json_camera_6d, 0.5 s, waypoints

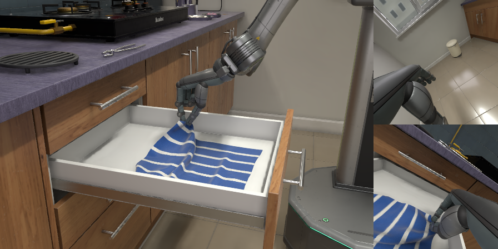R -2 -17 1044, -20 91 35, -87 -33 37, 0, tips 18 45 148, 20 63 149, 8 53 77, -12 50 69, -26 49 62. L 704 -58 407, 0 93 36, 31 -34 89, 114, tips 18 13 147, 25 -124 148, 5 -125 149, -15 -125 145, -33 -123 122. Camera 998, 1 -94 -35
{"right": {"position": [-0.002, -0.017, 1.044], "rotation": [-0.453, 0.235, -0.860, -0.869, -0.331, 0.368], "gripper": 0.000, "thumb": [0.018, 0.045, 0.148], "index": [0.020, 0.063, 0.149], "middle": [0.008, 0.053, 0.077], "ring": [-0.012, 0.050, 0.069], "little": [-0.026, 0.049, 0.062]}, "left": {"position": [0.704, -0.058, 0.407], "rotation": [-0.951, -0.112, 0.289, 0.310, -0.337, 0.889], "gripper": 0.114, "thumb": [0.018, 0.013, 0.147], "index": [0.025, -0.124, 0.148], "middle": [0.005, -0.125, 0.149], "ring": [-0.015, -0.125, 0.145], "little": [-0.033, -0.123, 0.122]}}

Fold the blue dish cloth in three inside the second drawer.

{"right": {"position": [0.015, -0.019, 1.044], "rotation": [-0.385, 0.269, -0.883, -0.892, -0.354, 0.281], "gripper": 0.000, "thumb": [0.018, 0.048, 0.148], "index": [0.020, 0.061, 0.149], "middle": [0.007, 0.052, 0.085], "ring": [-0.012, 0.048, 0.075], "little": [-0.025, 0.048, 0.067]}, "left": {"position": [0.704, -0.058, 0.407], "rotation": [-0.951, -0.113, 0.289, 0.310, -0.336, 0.889], "gripper": 0.114, "thumb": [0.018, 0.013, 0.147], "index": [0.025, -0.124, 0.148], "middle": [0.005, -0.125, 0.149], "ring": [-0.015, -0.125, 0.145], "little": [-0.033, -0.123, 0.122]}}
